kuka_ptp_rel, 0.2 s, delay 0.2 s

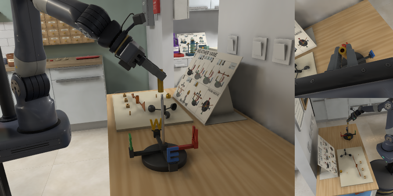R joints 60 20 90 47 38 -67, 414 -415 265, 69 -30 -66, -39 -92 1, 15. Torso joints 508. Base. Camera 133 -980 399, 37 88 -30, 91 -40 -5

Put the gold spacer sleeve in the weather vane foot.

PTP_REL {A1 0.03, A2 0.37, A3 0.60, A4 0.98, A5 -0.61, A6 -1.23}
GRIP(0.0)
